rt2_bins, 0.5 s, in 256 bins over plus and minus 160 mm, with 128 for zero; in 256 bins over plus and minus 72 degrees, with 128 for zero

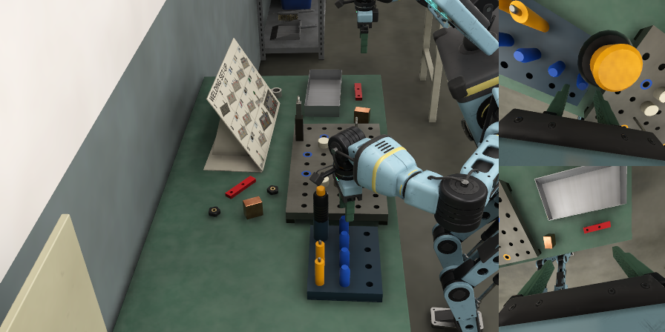R 389 -403 236, 0 1 -100, -1 -100 -1, 110. L 455 336 110, -1 -1 -100, 25 -97 0, 45. Base. Camera 493 1579 1165, 13 -80 -59, -99 -11 -7

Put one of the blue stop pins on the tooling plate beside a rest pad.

0 128 128 128 128 128 128 0 128 127 97 128 127 129 150 128 128 128
